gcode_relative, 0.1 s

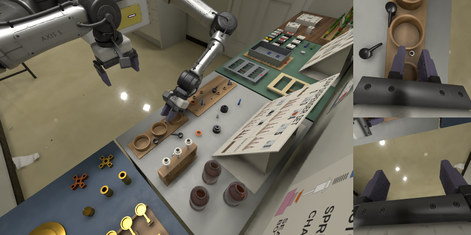R 346 -168 304, -5 0 -100, 0 -100 0, 94. L 421 -63 61, -5 -70 -71, -100 8 0, 26. Base. Camera 789 -329 608, -47 41 -78, 69 73 -3

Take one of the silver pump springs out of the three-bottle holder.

T2 G91 G1 X-0.2 Y-2.9 Z-3.4 A-0.1 B0.1 C1.7 S25.9
